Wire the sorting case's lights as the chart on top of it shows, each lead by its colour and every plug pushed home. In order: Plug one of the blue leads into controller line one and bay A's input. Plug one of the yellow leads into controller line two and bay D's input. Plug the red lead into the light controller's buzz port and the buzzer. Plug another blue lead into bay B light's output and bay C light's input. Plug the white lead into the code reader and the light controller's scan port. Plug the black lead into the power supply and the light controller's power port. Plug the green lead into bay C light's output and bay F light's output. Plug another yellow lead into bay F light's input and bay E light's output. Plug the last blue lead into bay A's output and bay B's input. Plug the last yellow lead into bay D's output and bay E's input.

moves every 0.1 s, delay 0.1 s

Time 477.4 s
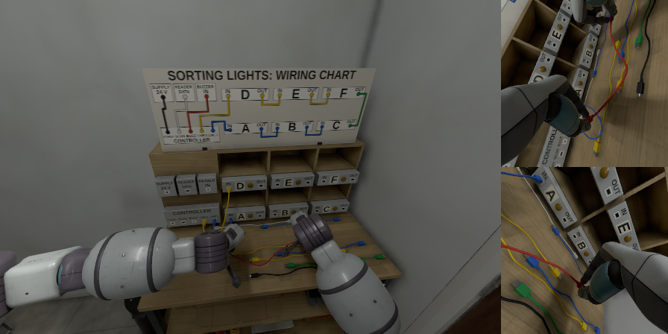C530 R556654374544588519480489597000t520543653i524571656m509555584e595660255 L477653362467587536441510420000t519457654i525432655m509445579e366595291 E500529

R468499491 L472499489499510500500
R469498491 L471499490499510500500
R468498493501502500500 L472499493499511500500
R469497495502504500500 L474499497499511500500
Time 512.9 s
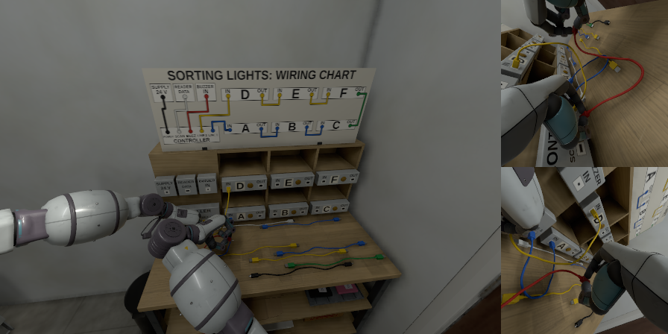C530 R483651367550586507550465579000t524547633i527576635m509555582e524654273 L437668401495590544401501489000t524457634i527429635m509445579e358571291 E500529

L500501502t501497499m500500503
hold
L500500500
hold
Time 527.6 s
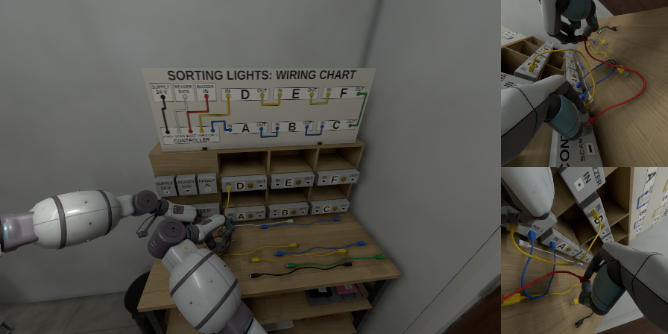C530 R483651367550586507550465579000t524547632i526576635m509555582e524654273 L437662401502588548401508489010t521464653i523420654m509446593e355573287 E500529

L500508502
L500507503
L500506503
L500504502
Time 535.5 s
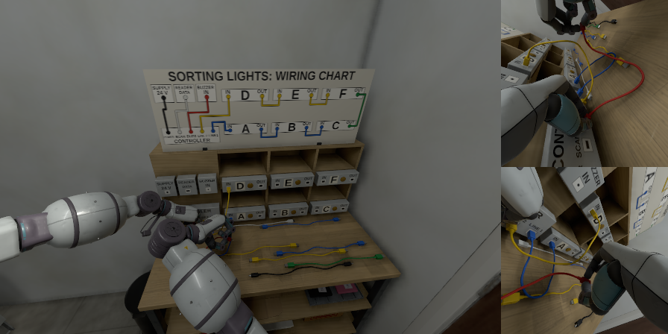C530 R483651368550586507550464579000t524546633i527576635m509555582e524654274 L437666406502588547401508490000t523456653i524431655m509444578e358576291 E500529

L499502502
L500501501
L500501500
L500501500
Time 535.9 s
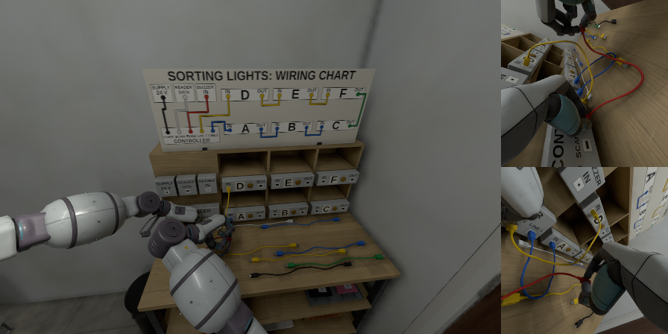C530 R483651368550586507550465579000t524546633i527576635m509555582e524654274 L437666405502588548401508489000t522456653i524431655m509444578e357576290 E500529

L500501500
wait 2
Lt502484495i503516494
Lt501500500i500501500
Lt500501500i500499500
hold
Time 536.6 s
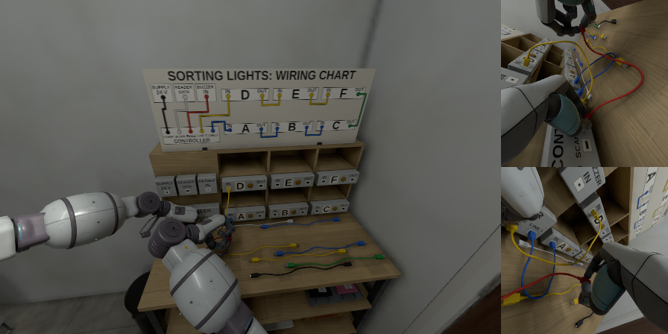C530 R483651368550586507550465579000t524546633i527576635m509555582e524654274 L437666405502588548401508489000t522457653i524430655m509444578e357576289 E500529

Lt500500499i500500499
Lt500501500i500499500
L500500500t500504500i499495500m500500501
Lt500507500i499491500m500500502
Lt500505500i499493500m500501509
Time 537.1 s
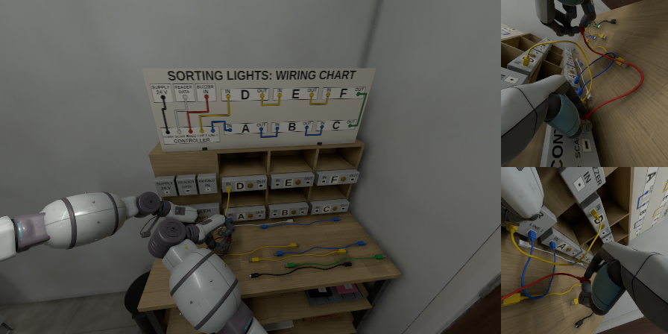C530 R483651368550586507550465579000t524546633i527576635m509555582e524654274 L437666404502588548401508489005t521461653i524425655m509444579e357576289 E500529

Lt500502500i500497500m500501506
Lm500501509
Lt500499500m500500506
Lm500500506
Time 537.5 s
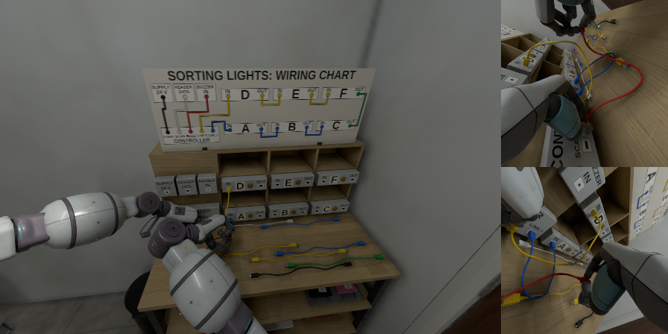C530 R483651368550586507550465579000t524546633i527576635m509555582e524654274 L437666404502588548401508489011t521464653i524420655m509446588e357576289 E500529

hold
hold
R500499500 Lt500501500i500499500
R500498500 L500499499
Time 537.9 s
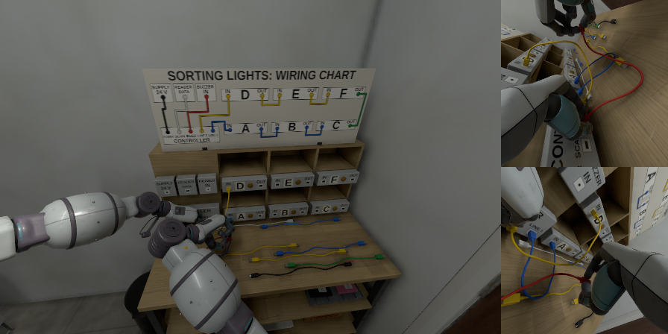C530 R483651368550586507550465579000t524546633i527576635m509555582e524654274 L437666404502588548401508489010t521464653i524420655m509446592e357576289 E500529

R500497500500498500500 L500497498
R499496500500497499500e506500505 L500496498
R499494499499496499500 L500495498
R499493500499495499500e509499507 L501494498
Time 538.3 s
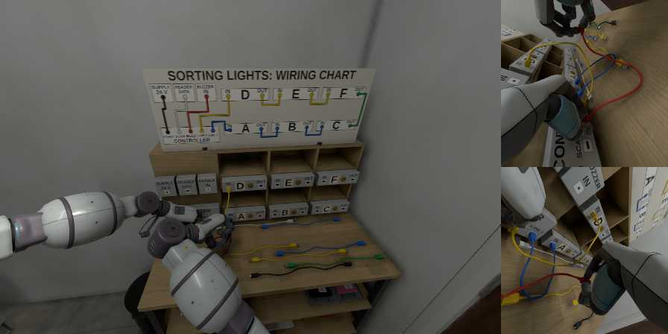C530 R482649367551586509546464581000t524546633i527576635m509555582e526654275 L437665403502588548401508489011t521464653i524420655m509446592e356575289 E500529

R499490500499494500500e511498508 L501492498
R499489499499493500500e513497510 L501492497
R499488499499492499500e515497510 L500491496
R498488499499491499500e516496512 L500489495500499500500
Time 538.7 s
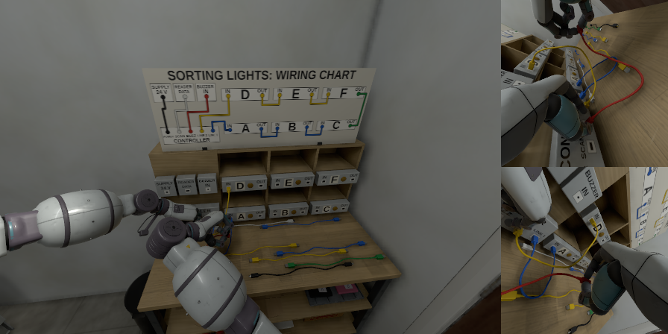C530 R482644367551585513537465586000t524546633i527576635m509555582e532653279 L437661402502588548401508489011t521464653i524420655m509446592e355572288 E500529

R497489499498490499500e519495514 L497489495499497500500
R497490499498489498500t501502500i501497499e522494516 L493491494499496500500
R497490499498488498500t501503499i501497498e524492518 L490490495500494499500
R497492499497487499500i501497498m500501498e525491517 L488491494500493500500
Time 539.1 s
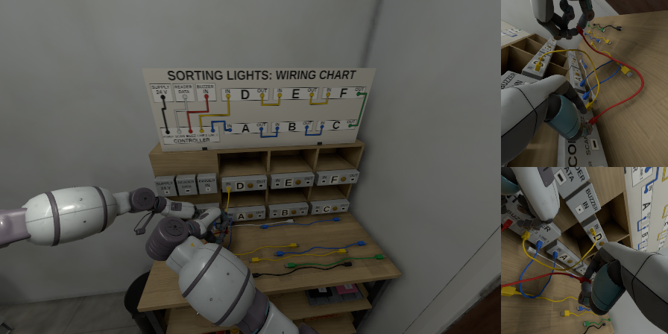C530 R481640367551584519524466591000t524546633i527575635m509555582e538651283 L435657400500588547402508485011t521464653i524420655m509446592e353569286 E500529

R497493499497486499500t500504498i500496498 L487490493500492500500
R497492499498486499500m500501497 L487490492500492500500
R497493498498487499500t501505498i501495498 L487492492500492500500e493481491
R497492499498487499500 L485490493500492500500
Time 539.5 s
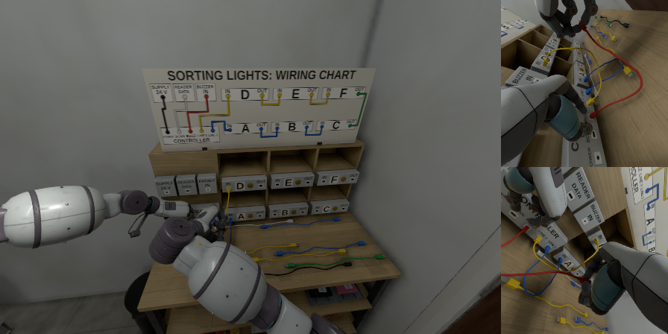C530 R479637367548584527502469595000t524547633i527575634m509556579e548649288 L428653397494588547404508472012t521464653i524420655m509446592e349561281 E500529

R497492499498486499500 L486489494500492500500
R498494498497486498500e516499505 L486492493500492500500
R498493499498487498500 L486491493500491500500
R498492500498487499500e520492511 L486490493500491500500
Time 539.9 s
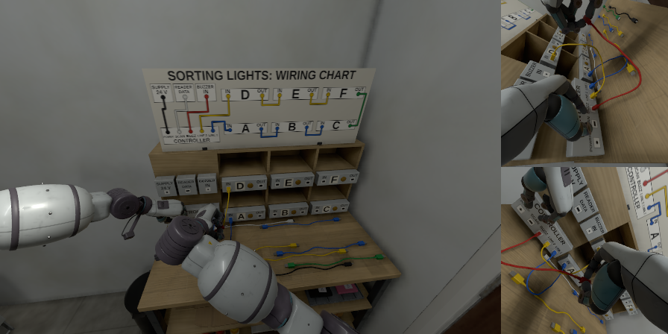C530 R478634366545583533482472594000t524547633i527575634m509556579e554648290 L422649394488588546409509460012t521464653i524420655m509446592e345555276 E500529

R498492500498486499500 L486489495500492500500
R498493499498486499500 L487490495500492500500
R498494499497486498500 L487492493499492500500
R498492500498486498500 L486491493500492501500
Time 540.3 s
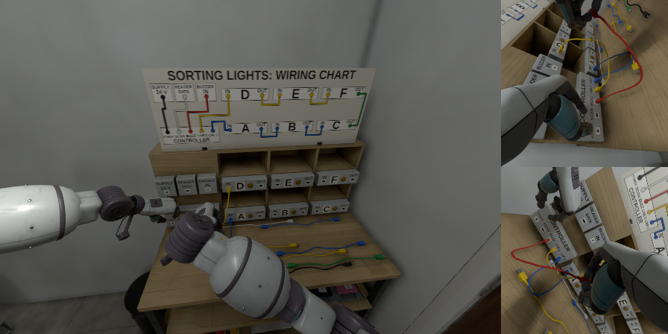C530 R476631366539583539462476589000t525547633i527575634m509556579e561645293 L416645391483588544414509449012t521464653i524420655m509446592e342555270 E500529

R497493501498487499500e515493506 L486489494500491501500
R496495501497487499500 L488492493500491500500
R496495504498486499500 L490491494500491499500
R496497506498486499500 L491493493500490499500
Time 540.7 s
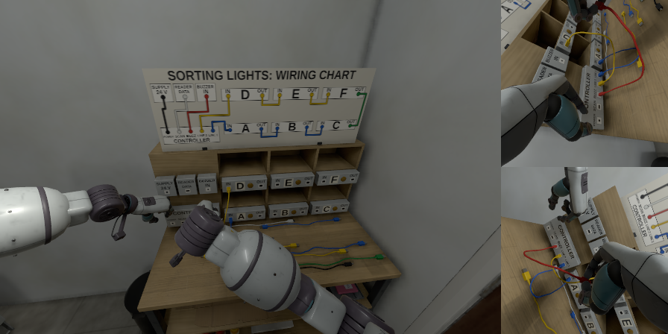C530 R475628367534583543446479582000t525547633i527575634m509556579e566643295 L411641389478588542420509440012t521464653i524420655m509446592e340556265 E500529

R495498508498486499500 L492492493501490500500
R494499509497487498500 L493492493501490500500
R494499510497487498500 L493493493500490499500
R494499510498486499500 L493493493500489499500
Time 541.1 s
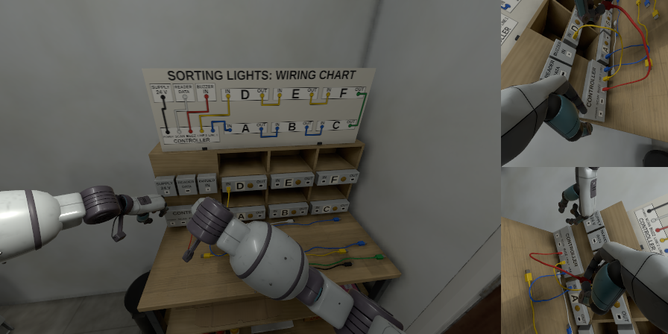C530 R472628371527584547429485569000t525547633i527575634m509556579e571639298 L407637385473588538432510428012t521464653i524420655m509446592e338558260 E500529

R495499510498486499500 L493493493500489499500
R496499509498486499500 L494493493500490500500e498498495
R495499509498486499500 L493493493500490500500
R494499510498486499500 L493493493501490499500
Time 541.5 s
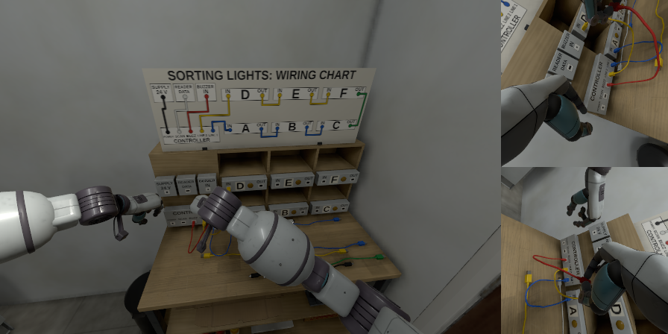C530 R469627375519584550416488553000t525547633i527575634m509556579e576635301 L404634382468588534444511418012t521464653i524420655m509446592e337558257 E500529

R494500510497486499500 L492494492500489499500
R495499511497486499500 L492493493500489500500
R495498511498486499500 L492493494500490500500
R494499510498487499500 L493494494500490499500
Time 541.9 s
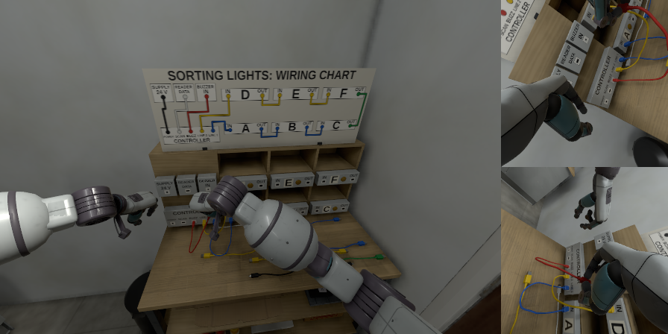C530 R466627379511586550407492535000t525547633i527575634m509556579e579630305 L400631379464589529457512410012t521464653i524420655m509446592e336558255 E500529

R494499509498487498500 L493493494500490499500
R494499509498486498500 L494493494500489500500
R494501512498487499500 L497494495500488500500
R495503516497489499500 L503496497500488500500
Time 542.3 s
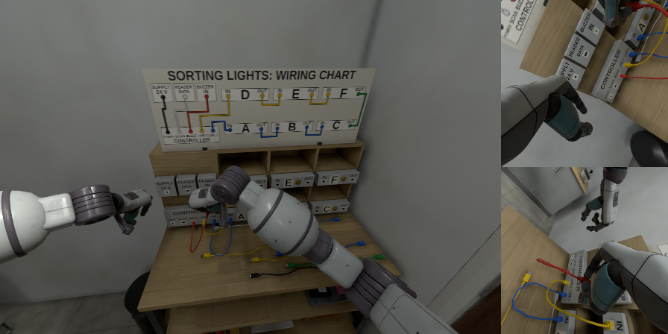C530 R464626383505587550402495518000t525547633i527575634m509556579e580625309 L398629377462589524470513405012t521464653i524420655m509446592e336558254 E500529

R496505520498491499500 L509498500500487500500e507498520
R496506523499491499500 L514499503500487501500
R496508523498492499500 L516500504500486501500
R496506524498492500500 L516501503500486501500
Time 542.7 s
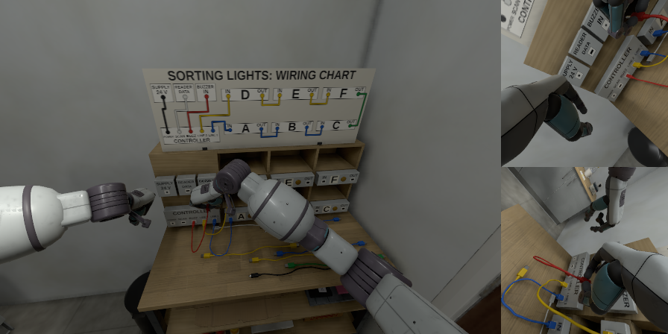C530 R461629392499588547400498503000t525547633i527575634m509556579e577619313 L402628376458589516491513401012t521464653i524420655m509446592e340558264 E500529

R496507522499492500500 L517500503500486501500
R496507520500493499500 L518500503500487501500
R496505516500495499500 L520499505500489500500
R497503512499497500500 L522500508499491500500e519500532
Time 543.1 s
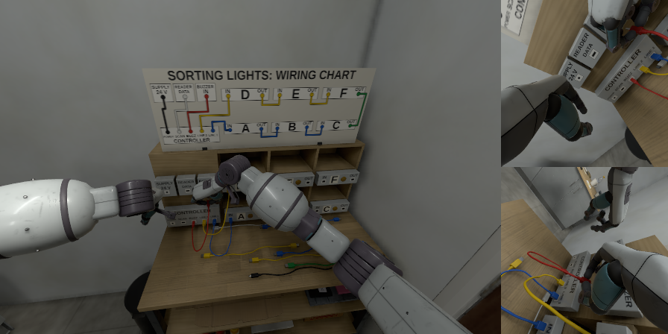C530 R459632401496589546400499493000t525547633i527575634m509556579e573616316 L410628377456589508510514401012t521464653i524420655m509446592e346559277 E500529

R499502508 L522501509499493501500
R500501506t500503499i500497499 L522500509500494501500
R500501504t500501500i500499500 L520500508500495500500
R499499503m500500502 L517500507500496500500
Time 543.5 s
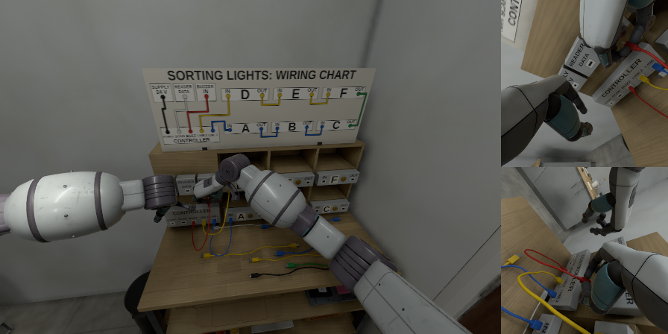C530 R459633404495589545400498492000t524547633i527575635m509556579e571615317 L418628381455589503519513403012t521464653i524420655m509446592e354560288 E500529

R499500503m500499503 L514501507500497501500
R499501503t500502499i500498499 L513501506500497501500
Le508498510
L503500501
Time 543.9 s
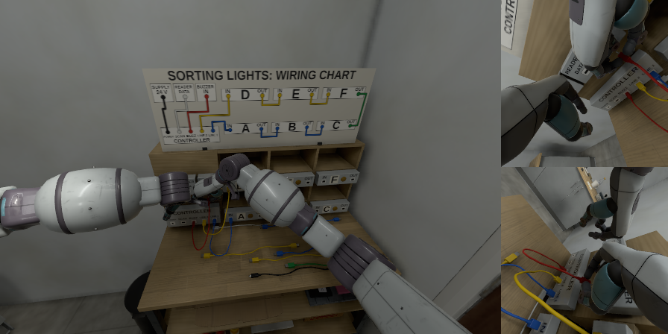C530 R459633405495589545400498492000t524547633i527575635m509555582e570614318 L424628383454589501523513404012t521464653i524420655m509446592e358561294 E500529

hold
hold
R500500500
hold
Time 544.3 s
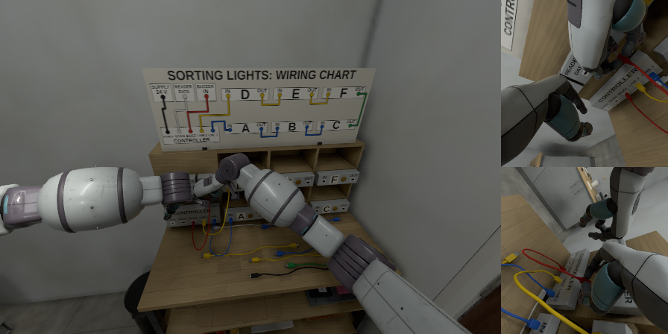C530 R459633405495589545400498492000t524547633i527575635m509555582e570614318 L424628383454589501523513404012t521464653i524420655m509446592e359560295 E500529

hold
L499500501
R500500500
hold
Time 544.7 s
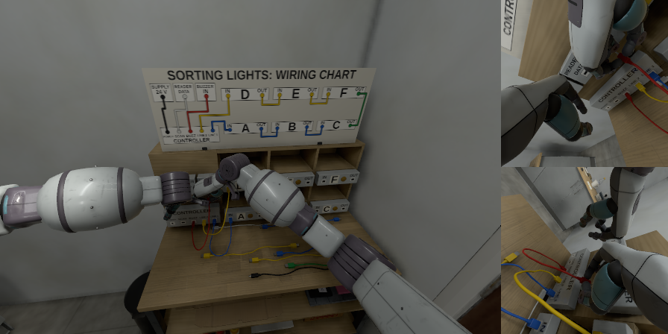C530 R459633405495589545400498492000t524547633i527575635m509555582e570614318 L423628383454589501523513404012t521464653i524420655m509446592e359560294 E500529

hold
R500500501 L503501501500499500500
L506501502
R500500501 L506500502500499500500
R500500501 L504500502
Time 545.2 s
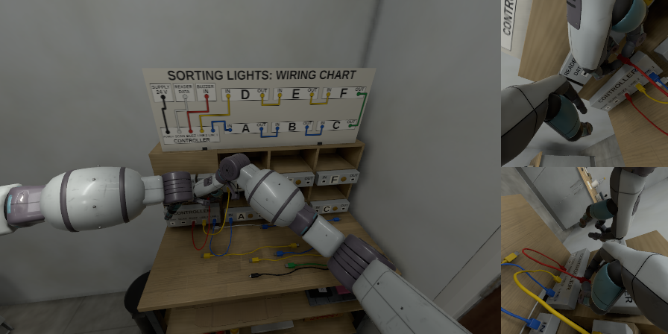C530 R459633405495589545400498492000t524547633i527575635m509555582e570614318 L425628384454589501524513404012t521464653i524420655m509446592e360560296 E500529

hold
hold
hold
hold
hold
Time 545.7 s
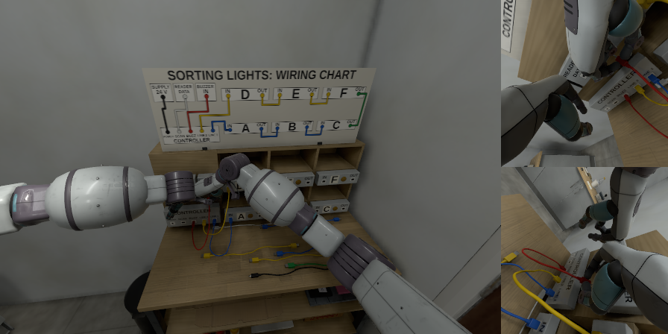C530 R459633405495589545400498492000t524547633i527575635m509555582e570614318 L426628384454589501524513404012t521464653i524420655m509446592e361561296 E500529

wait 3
R500500501
R500499503
R499499503
R499500503
R500501503
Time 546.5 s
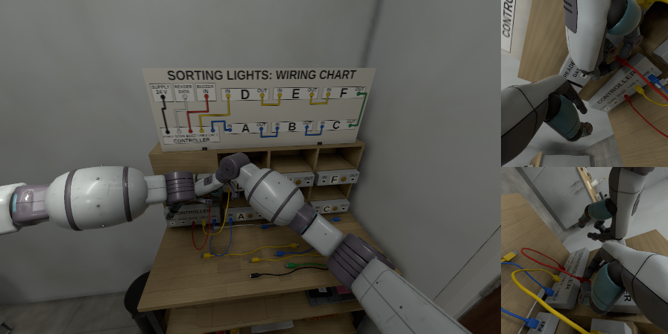C530 R459633406495589545400498492000t524547633i527575635m509555582e569614318 L425628384454589501524513404012t521464653i524420655m509446592e361561296 E500529

R500500504
R500500503
R500500503
hold
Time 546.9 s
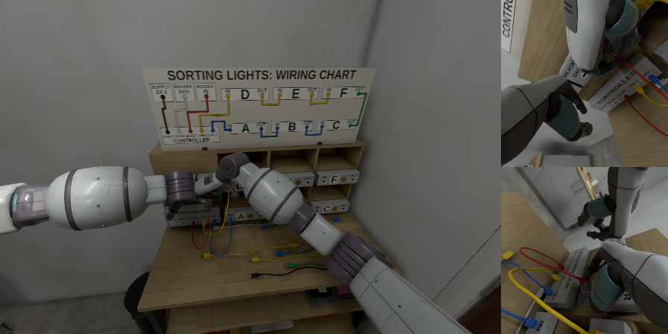C530 R459633408495589545400498492000t524547633i527575635m509555582e569613318 L425628384454589501524513404012t521464653i524420655m509446592e361561296 E500529

hold
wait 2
R500499500 L500499500
R500497500
R500495499 L500498500
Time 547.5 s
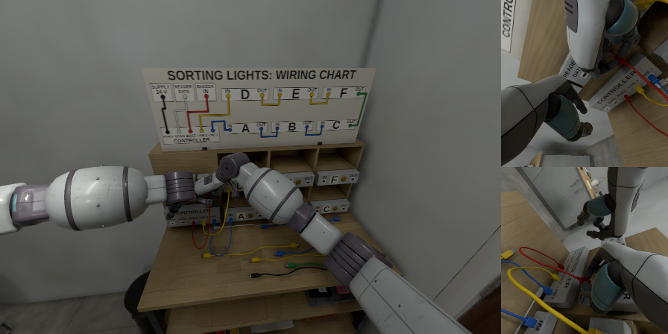C530 R459633408495589545400498492000t524547633i527575635m509555582e569613319 L426628384454589501524513404012t521464653i524420655m509446592e361560296 E500529

R500496499 L500498500
R500496499 L500497500
R500496500
R500495500 L500497500
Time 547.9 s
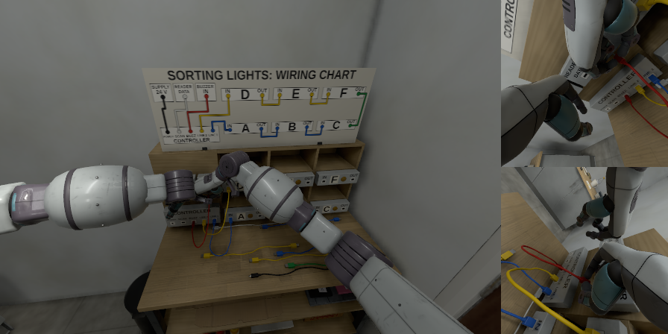C530 R459631408495589545400498492000t524547633i527575635m509555582e569612319 L425627384454589501524513404012t521464653i524420655m509446592e361560296 E500529

R500497499
R500497499m500500501 L501498500
R500498500 L501499500
R500498500t500502500i500499500
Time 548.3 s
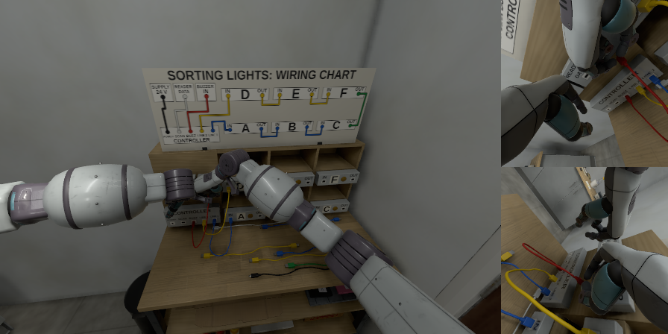C530 R459629407495589545400498492000t524548632i527574634m509555582e569612319 L426626384454589501524513404012t521464653i524420655m509446592e361560297 E500529

R500499500t500502499i500499499m500500499 L500499500
Rt500500501i500499501m500500510
Rt500502501i500497501
hold
